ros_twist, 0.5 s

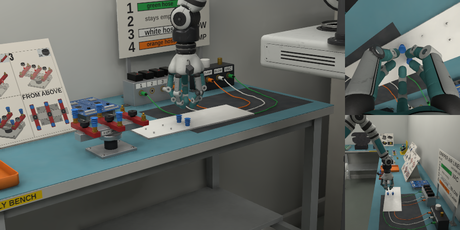R 484 160 959, 0 0 -100, 100 -3 0, 28, tips 0 -22 147, 21 -7 146, 13 18 146, -13 18 147, -21 -7 147. Camera -722 1301 1399, 72 -64 -28, -67 -74 -3

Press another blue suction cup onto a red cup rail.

twist: {linear: {x: -0.002, y: 0.002, z: -0.092}, angular: {x: 0.00, y: 0.00, z: 0.00}}
gripper: {position: 0.029}
thumb: {thumb_x: 0.000, thumb_y: 0.000, thumb_z: 0.000}
index: {index_x: 0.000, index_y: 0.000, index_z: 0.000}
middle: {middle_x: 0.000, middle_y: 0.000, middle_z: 0.000}
ring: {ring_x: 0.000, ring_y: 0.000, ring_z: 0.000}
little: {little_x: 0.000, little_y: 0.000, little_z: 0.000}
